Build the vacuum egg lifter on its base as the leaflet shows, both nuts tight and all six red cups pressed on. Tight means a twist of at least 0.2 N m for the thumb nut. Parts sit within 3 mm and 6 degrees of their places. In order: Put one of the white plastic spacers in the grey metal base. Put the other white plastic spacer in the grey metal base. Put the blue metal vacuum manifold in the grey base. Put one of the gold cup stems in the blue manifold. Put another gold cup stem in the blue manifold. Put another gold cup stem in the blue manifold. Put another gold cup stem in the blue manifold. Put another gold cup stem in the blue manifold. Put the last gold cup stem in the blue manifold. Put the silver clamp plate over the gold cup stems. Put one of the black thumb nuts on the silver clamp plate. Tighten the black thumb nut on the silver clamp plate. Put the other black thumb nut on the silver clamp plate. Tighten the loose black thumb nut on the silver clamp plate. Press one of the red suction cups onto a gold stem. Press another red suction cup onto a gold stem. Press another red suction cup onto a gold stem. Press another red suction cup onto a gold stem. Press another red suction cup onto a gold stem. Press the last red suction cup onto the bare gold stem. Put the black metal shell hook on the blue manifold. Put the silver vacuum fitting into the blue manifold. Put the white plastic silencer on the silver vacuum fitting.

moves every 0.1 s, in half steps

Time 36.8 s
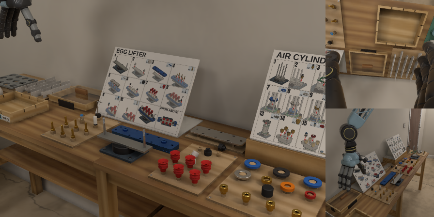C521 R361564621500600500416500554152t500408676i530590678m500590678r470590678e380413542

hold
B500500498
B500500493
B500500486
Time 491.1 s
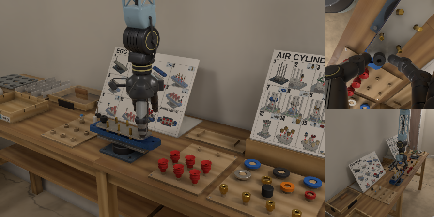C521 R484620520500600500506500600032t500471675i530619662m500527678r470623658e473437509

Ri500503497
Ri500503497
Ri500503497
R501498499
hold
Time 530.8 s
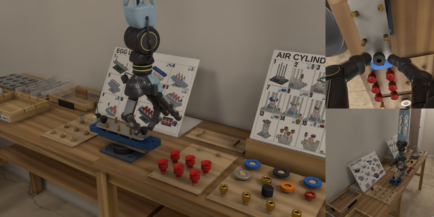C521 R484620521500600500574500568031t500472675i530619662m500526678r470620661e472437510

R500500497500432500500i500505495r500505496
R501500499500432500500i500505495
R500500500500434500500
R500500500500440500500
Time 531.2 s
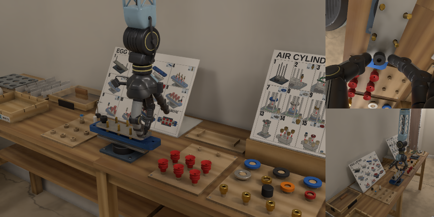C521 R484620520500600500532500595031t500472675i530619662m500526678r470624657e473437509

R500500500500448500500
R500498500500460500500
R500498500500474500500
R500500500500488500500
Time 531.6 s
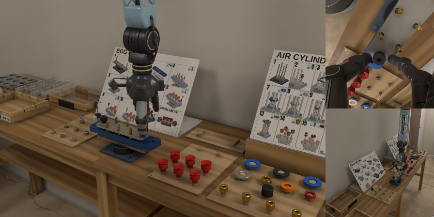C521 R484620520500600500506500600031t500472675i530619662m500526678r470625657e474436508

hold
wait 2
Rt500502500m500498500
Rt500504500m500496500
Rm500496500
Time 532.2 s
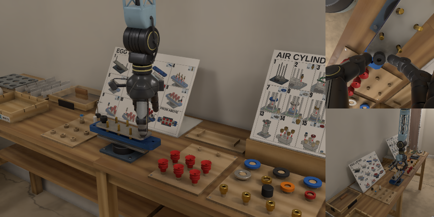C521 R484620520500600500506500600028t500473675i530619662m500525678r470625657e474437508

Rt500504500m500496500
Rt500499500m500496500
Rm500496500
R500498500500502500500t500503500i500505496m500496499r500499501
R500498500500512500500t500508498i500502499m500490496r500495504
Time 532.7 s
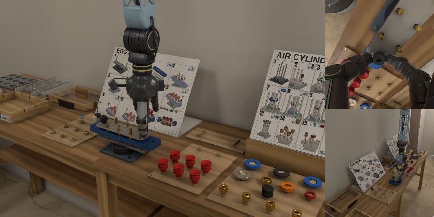C521 R484620521500600500506500600023t500474676i530620661m500521678r470625657e474436508

R500500497500522500500t500510497i500496503m500488495r500493506
R500500500500534500500t500508497i500492506r500492506
R500500500500542500500t500508497i500492506m500487495r500492506
R500500500500546500500t500509497i500492506m500485494r500492506
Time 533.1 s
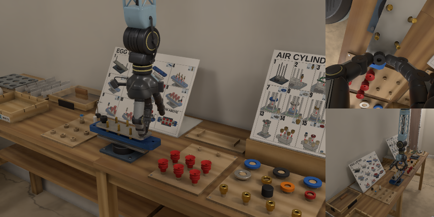C521 R484620520500600500529500596020t500476675i530614666m500520677r470615664e473437509

R500498500500548500500t500510497i500492505r500492505
R500498500500550500500i500492505m500484494r500492505
R500498500500550500500i500493504r500492505
R500500500500550500500i500493504r500492505
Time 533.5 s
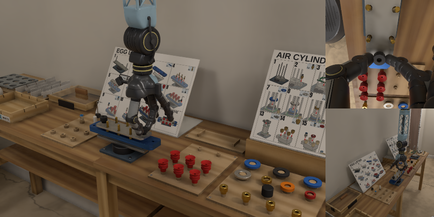C521 R484620520500600500562500579020t500477675i530605672m500519677r470606671e473437509

R500500500500548500500r500492505
R499498501500548500500t500511496i500496502r500494503
R499500501500544500500
R500500500500538500500i500497501
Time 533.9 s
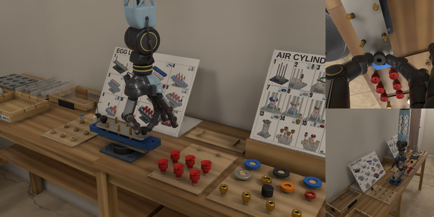C521 R484620520500600500583500555019t500477675i530600674m500519677r470598675e472437510

R500498500500530500500i500497501r500498500
R500498500500524500500
R501498501500516500500i500497501r500498501
R501498501500508500500
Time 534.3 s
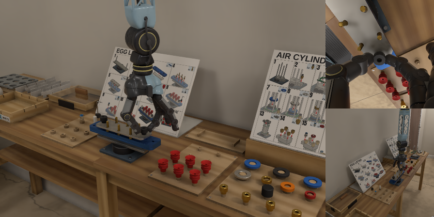C521 R484620520500600499594501535019t500477675i530596676m500519677r470595676e472437510

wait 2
Rt500506498m500490497
Rt500501500m500498500
Rt500499500m500501500
R500500500
Rt500500499m500501499
Rt500499500
Rt500497500m500503500
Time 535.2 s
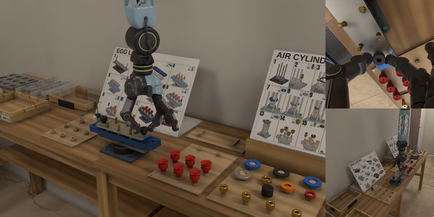C521 R484620520500600499594500534026t500473676i530594676m500523677r470594677e472437510

Rt500497500
Ri500502499r500502499
Rt500499500i500515492m500503500r500516491
R500500500500496500500i500520489r500517491
R500500500500486500500i500520488r500516490
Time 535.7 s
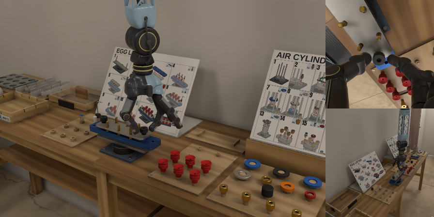C521 R484620520500600499593500537031t500472676i530610668m500525677r470609669e472437510

R500500500500470500500i500516489m500501501r500516489
R499500499500454500500i500510492m500501501r500513490
R499500499500442500500i500506495
R500500500500434500500i500503497
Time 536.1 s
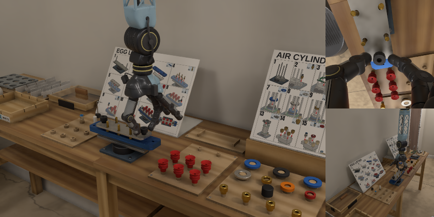C521 R484620520500600499574500568032t500472676i530624658m500527678r470623658e472437510

R499498501500432500500r500502498
R499498501500432500500
R500500500500434500500i500504496
R501500499500440500500i500505496
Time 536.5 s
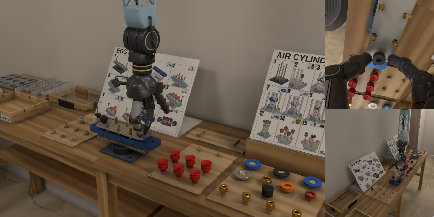C521 R484620521500600500532500595032t500472676i530621660m500527678r470625657e473437509

R501500499500448500500
R500500500500460500500i500503497
R499500499500474500500
R500500500500488500500
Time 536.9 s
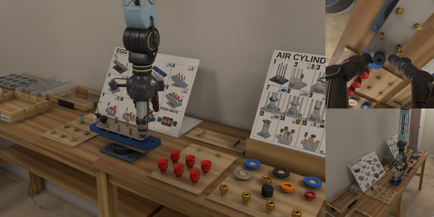C521 R484620520500600500506500600032t500472676i530625657m500527678r470625657e474437508

R500500500
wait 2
Rt500502500m500497500
Rt500504500m500495500
Rt500504500m500495500
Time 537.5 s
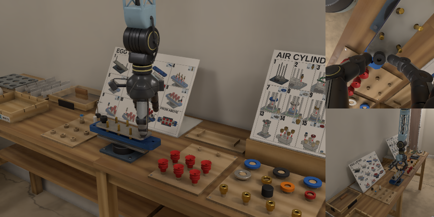C521 R484620520500600500506500600028t500473676i530625657m500524678r470625657e474437508

Rt500504500m500495500
Rt500504500m500495500
Rt500501500m500498499
Rt500504499i500497503m500492497r500497503
Rt500508497i500493506m500485494r500493506
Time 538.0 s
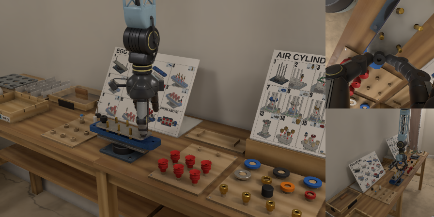C521 R484620520500600500506500600021t500476676i530624658m500520678r470624658e474437508

R500500500500502500500t500511496i500493506m500482493r500493506
R500500500500512500500i500492506r500492506
R500498500500522500500t500511496i500492506r500492506
R499498499500534500500i500492506r500492506
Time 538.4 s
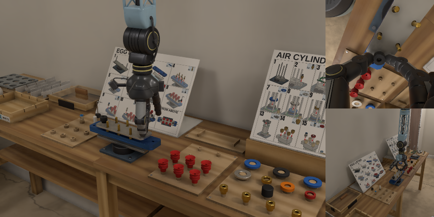C521 R484620520500600500517500599020t500476675i530614666m500519678r470613666e474437509

R499498499500542500500i500492505r500492505
R499498499500546500500i500492505r500492505
R500498500500548500500i500492505r500492505
R500498500500550500500i500492505r500492505
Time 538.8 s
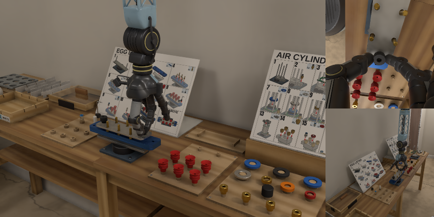C521 R484620520500600500550500587019t500477675i530604672m500519678r470604672e473437509

R497498500500550500500
R499498501500550500500
R500498500500548500500
R500498500500546500500
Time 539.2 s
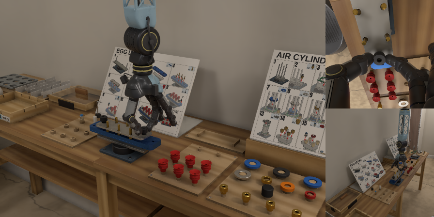C521 R484620520500600500578500563019t500477675i530599675m500519678r470599675e472437510

R500498500500544500500
R500498500500538500500
R500498500500532500500
R500498500500524500500
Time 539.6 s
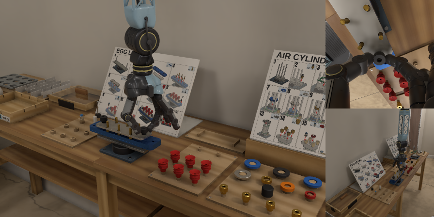C521 R484621520500600499592500540019t500477675i530599675m500519678r470599675e472437510

R500498500500516500500
R500498500500508500500
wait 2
Rt500507498m500490497
Rt500501500m500498500
Rt500499500m500501500
hold
